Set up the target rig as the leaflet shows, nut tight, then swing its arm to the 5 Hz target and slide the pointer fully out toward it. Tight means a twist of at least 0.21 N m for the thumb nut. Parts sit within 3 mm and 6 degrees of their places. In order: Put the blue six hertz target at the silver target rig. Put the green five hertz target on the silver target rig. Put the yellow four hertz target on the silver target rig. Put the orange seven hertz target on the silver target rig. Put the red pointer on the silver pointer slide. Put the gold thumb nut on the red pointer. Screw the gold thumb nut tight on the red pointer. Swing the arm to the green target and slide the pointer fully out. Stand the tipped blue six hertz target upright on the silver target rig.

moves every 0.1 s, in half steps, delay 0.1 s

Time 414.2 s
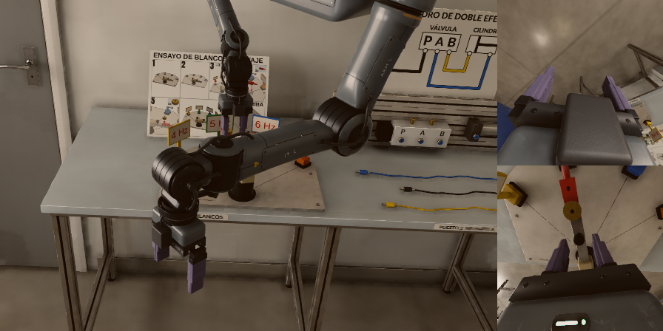C531 R502695609499600500595501530044e470574665 L481669433504600498432504573094e554616486

R499528498500500500460
R500514500500500500460
R500506500500500500464
hold
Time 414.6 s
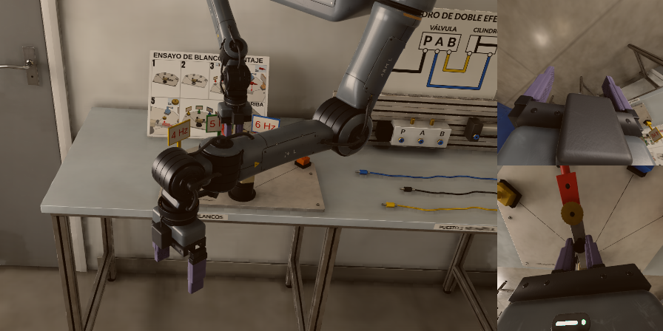C531 R502700609499600500595501530021e473578664 L481669433504600498432504573094e554616486

hold
hold
R505500481
R512500458
R520500439
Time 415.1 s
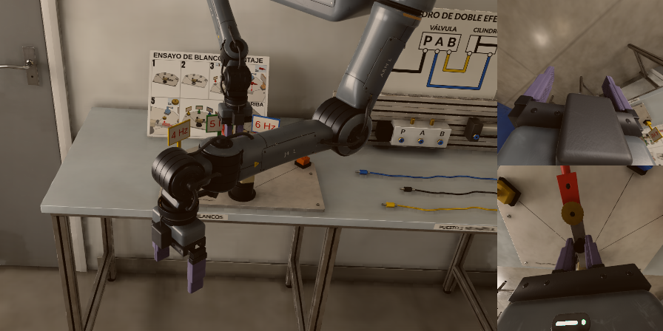C531 R502700607499600500595501530021e473579664 L481669433504600498432504573094e554616486

R523500440497502499500
R522500456497510499500
R524500475498522501500
R529500492500540500500
